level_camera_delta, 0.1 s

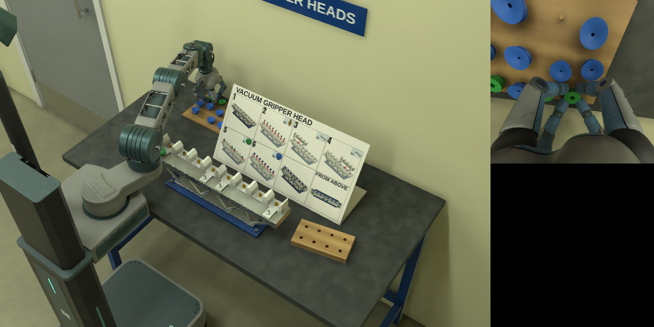R -185 1552 1916, 8 99 11, -30 -8 95, 25, tips 0 -21 156, 21 0 156, 0 23 157, -22 0 156. Base. Camera 1579, -2 71 70, 100 3 0

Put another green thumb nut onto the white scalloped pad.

R500495500500500500485t500510495i484500492m500483492r516500492 B500500500
